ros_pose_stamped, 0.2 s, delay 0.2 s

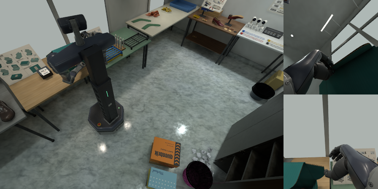R 565 -254 1057, 46 55 -70, 88 -33 33, 45, tips 15 17 124, 21 77 125, 4 77 125, -13 77 121, -27 79 109. L 543 -6 1027, 94 27 21, 26 -16 -95, 0, tips 16 -39 124, 22 -52 124, 4 -54 123, -12 -54 121, -27 -56 109. Base. Camera -930 407 1976, 36 -47 -80, -75 -66 5
right_pose: {position: {x: 0.5647, y: -0.2535, z: 1.0570}, orientation: {x: -0.722, y: -0.572, z: -0.382, w: 0.077}}
right_gripper: {position: 0.0451}
right_thumb: {thumb_x: 0.0152, thumb_y: 0.0166, thumb_z: 0.1241}
right_index: {index_x: 0.0208, index_y: 0.0769, index_z: 0.1250}
right_middle: {middle_x: 0.0043, middle_y: 0.0765, middle_z: 0.1250}
right_ring: {ring_x: -0.0129, ring_y: 0.0773, ring_z: 0.1214}
right_little: {little_x: -0.0273, little_y: 0.0794, little_z: 0.1093}
left_pose: {position: {x: 0.5425, y: -0.0055, z: 1.0275}, orientation: {x: -0.541, y: 0.319, z: -0.536, w: 0.564}}
left_gripper: {position: 0.0000}
left_thumb: {thumb_x: 0.0156, thumb_y: -0.0388, thumb_z: 0.1237}
left_index: {index_x: 0.0219, index_y: -0.0523, index_z: 0.1241}
left_middle: {middle_x: 0.0045, middle_y: -0.0538, middle_z: 0.1234}
left_ring: {ring_x: -0.0124, ring_y: -0.0540, ring_z: 0.1215}
left_little: {little_x: -0.0272, little_y: -0.0556, little_z: 0.1090}
base: {forward: 0.0000, left: 0.0000, turn_left: 0.000}

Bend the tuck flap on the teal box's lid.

right_pose: {position: {x: 0.5652, y: -0.2537, z: 1.0568}, orientation: {x: -0.722, y: -0.572, z: -0.381, w: 0.077}}
right_gripper: {position: 0.0448}
right_thumb: {thumb_x: 0.0153, thumb_y: 0.0164, thumb_z: 0.1241}
right_middle: {middle_x: 0.0043, middle_y: 0.0764, middle_z: 0.1250}
right_ring: {ring_x: -0.0129, ring_y: 0.0771, ring_z: 0.1213}
right_little: {little_x: -0.0274, little_y: 0.0797, little_z: 0.1093}
left_pose: {position: {x: 0.5442, y: -0.0047, z: 1.0241}, orientation: {x: -0.546, y: 0.318, z: -0.533, w: 0.563}}
left_gripper: {position: 0.0098}
left_thumb: {thumb_x: 0.0156, thumb_y: -0.0329, thumb_z: 0.1236}
left_index: {index_x: 0.0220, index_y: -0.0579, index_z: 0.1246}
left_middle: {middle_x: 0.0044, middle_y: -0.0601, middle_z: 0.1239}
left_ring: {ring_x: -0.0126, ring_y: -0.0603, ring_z: 0.1219}
left_little: {little_x: -0.0271, little_y: -0.0628, little_z: 0.1090}
base: {forward: 0.0000, left: -0.0001, turn_left: 0.000}
